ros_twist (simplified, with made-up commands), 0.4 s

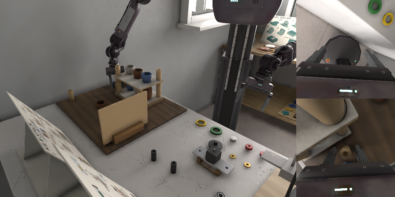R 251 -630 745, 26 23 -94, 66 -75 0, 53. L 213 114 788, 22 -19 -96, 5 -98 20, 110. Base. Camera 1225 82 1322, -78 -40 -49, -45 89 -1

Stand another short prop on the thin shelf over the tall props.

right_twist: {linear: {x: 0.001, y: 0.000, z: -0.001}, angular: {x: 0.01, y: 0.00, z: 0.00}}
right_gripper: {position: 0.022}
left_twist: {linear: {x: 0.000, y: 0.000, z: 0.000}, angular: {x: 0.00, y: 0.00, z: 0.00}}
left_gripper: {position: 0.110}
cmd_vel: {linear: {x: 0.000, y: 0.000}, angular: {z: 0.000}}
